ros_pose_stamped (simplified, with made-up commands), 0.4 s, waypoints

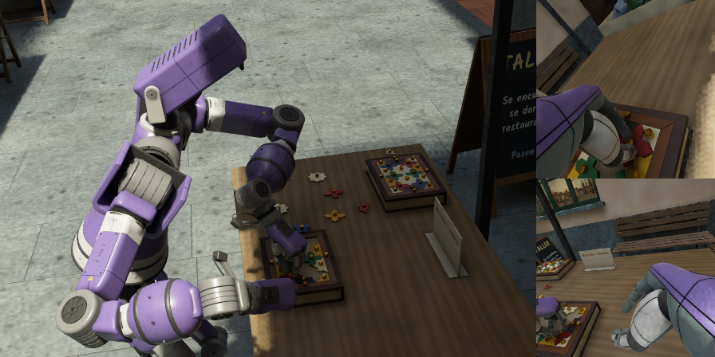R 335 -346 212, -5 71 -70, 100 6 0, 15, tips 15 26 124, 15 68 125, 6 44 74, -10 40 66. L 348 -101 68, 0 0 -100, -84 54 0, 2, tips 15 -35 124, 16 -58 126, 6 -45 63, -10 -43 56. Base. Camera 438 -1413 1135, -8 85 -51, 100 4 -9
right_pose: {position: {x: 0.3355, y: -0.3462, z: 0.2121}, orientation: {x: -0.631, y: -0.674, z: -0.263, w: 0.280}}
right_gripper: {position: 0.0148}
right_thumb: {thumb_x: 0.0151, thumb_y: 0.0259, thumb_z: 0.1244}
right_index: {index_x: 0.0155, index_y: 0.0677, index_z: 0.1254}
right_middle: {middle_x: 0.0065, middle_y: 0.0437, middle_z: 0.0741}
right_ring: {ring_x: -0.0100, ring_y: 0.0402, ring_z: 0.0657}
left_pose: {position: {x: 0.3485, y: -0.1012, z: 0.0678}, orientation: {x: 0.480, y: -0.878, z: 0.000, w: 0.000}}
left_gripper: {position: 0.0022}
left_thumb: {thumb_x: 0.0150, thumb_y: -0.0345, thumb_z: 0.1241}
left_index: {index_x: 0.0164, index_y: -0.0585, index_z: 0.1262}
left_middle: {middle_x: 0.0064, middle_y: -0.0450, middle_z: 0.0635}
left_ring: {ring_x: -0.0104, ring_y: -0.0430, ring_z: 0.0559}
base: {forward: 0.0000, left: 0.0000, turn_left: 0.000}

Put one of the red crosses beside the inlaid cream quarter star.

right_pose: {position: {x: 0.3353, y: -0.3464, z: 0.2122}, orientation: {x: -0.631, y: -0.674, z: -0.263, w: 0.280}}
right_gripper: {position: 0.0144}
right_thumb: {thumb_x: 0.0148, thumb_y: 0.0258, thumb_z: 0.1244}
right_index: {index_x: 0.0153, index_y: 0.0681, index_z: 0.1253}
right_middle: {middle_x: 0.0064, middle_y: 0.0438, middle_z: 0.0743}
right_ring: {ring_x: -0.0099, ring_y: 0.0403, ring_z: 0.0654}
left_pose: {position: {x: 0.3484, y: -0.1010, z: 0.0668}, orientation: {x: 0.480, y: -0.877, z: 0.000, w: 0.000}}
left_gripper: {position: 0.0083}
left_thumb: {thumb_x: 0.0150, thumb_y: -0.0302, thumb_z: 0.1240}
left_index: {index_x: 0.0155, index_y: -0.0620, index_z: 0.1261}
left_middle: {middle_x: 0.0064, middle_y: -0.0450, middle_z: 0.0634}
left_ring: {ring_x: -0.0104, ring_y: -0.0430, ring_z: 0.0558}
base: {forward: -0.0001, left: -0.0001, turn_left: 0.000}
